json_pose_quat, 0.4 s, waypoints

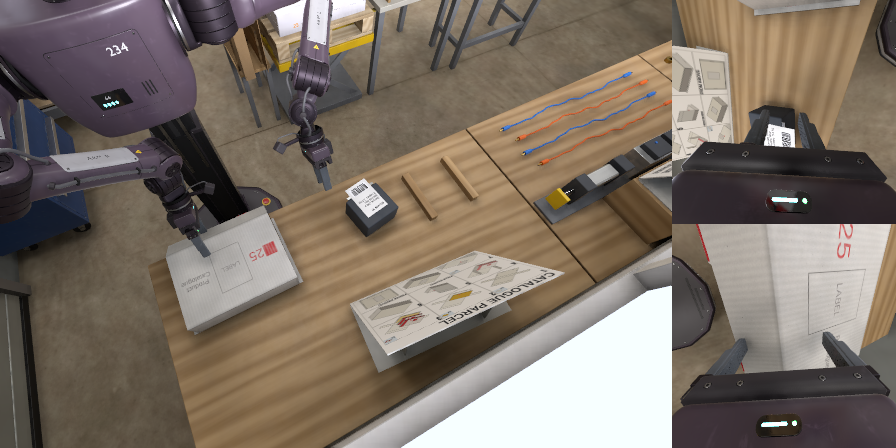R 351 -31 76, 49 0 -87, 87 0 49, 109. L 374 343 154, 50 0 -86, -86 0 -50, 41. Base. Camera 803 160 908, -36 19 -91, 45 89 1
{"right": {"position": [0.351, -0.031, 0.076], "rotation": [0.180, 0.683, 0.686, 0.178], "gripper": 0.109}, "left": {"position": [0.374, 0.343, 0.154], "rotation": [0.185, -0.685, 0.681, -0.184], "gripper": 0.041}, "base": [0.000, 0.000, 0.000]}

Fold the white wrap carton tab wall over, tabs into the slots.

{"right": {"position": [0.361, -0.031, 0.068], "rotation": [0.183, 0.682, 0.685, 0.180], "gripper": 0.110}}
